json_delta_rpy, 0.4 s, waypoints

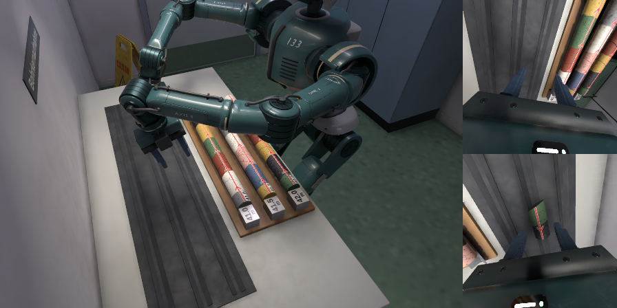R 564 -106 78, 27 1 -96, 96 1 27, 56. L 538 200 151, -26 1 -96, -96 0 26, 56. Base. Camera 626 800 732, -27 -66 -70, -92 39 -1

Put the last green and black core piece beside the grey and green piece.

{"right": {"position": {"x": 12.6, "y": 0.2, "z": -52.5}, "rotation": {"roll": 0.0, "pitch": 0.0, "yaw": -0.5}}, "base": {"forward": 0.0, "left": 0.3, "turn_left": 0.0}}
